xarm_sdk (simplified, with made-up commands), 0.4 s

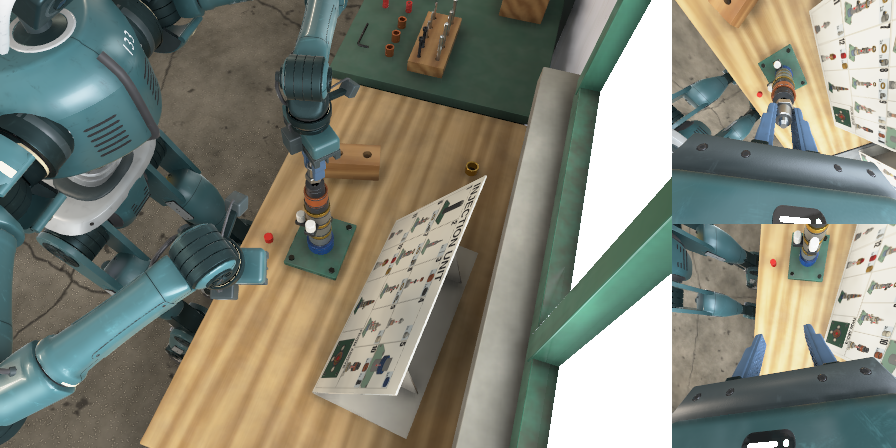R 399 -171 289, -12 32 -94, 94 34 0, 54. L 429 59 288, 0 0 -100, 77 -64 0, 21. Base. Camera 682 -443 1032, -20 47 -86, 93 36 -2
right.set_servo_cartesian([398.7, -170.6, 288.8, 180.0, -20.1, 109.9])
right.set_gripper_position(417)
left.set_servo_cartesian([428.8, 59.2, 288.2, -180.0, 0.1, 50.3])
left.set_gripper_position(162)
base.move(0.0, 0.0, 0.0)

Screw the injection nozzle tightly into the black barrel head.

right.set_servo_cartesian([399.2, -171.5, 288.8, 180.1, -20.1, 109.9])
left.set_servo_cartesian([428.3, 59.9, 285.6, -180.1, 0.1, 50.2])
left.set_gripper_position(7)
base.move(-0.2, -0.1, 0.0)
